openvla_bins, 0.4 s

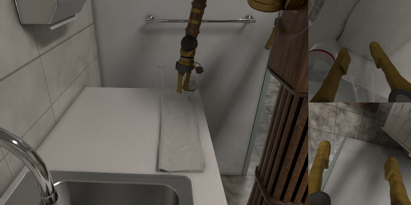R 564 -248 1051, 1 88 47, -100 -2 6, 100. L 134 -68 1109, -8 89 44, -60 31 -74, 38. Camera 538, -1 -88 -47

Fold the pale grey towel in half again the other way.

128 128 128 128 128 128 255 119 128 130 129 78 98 97
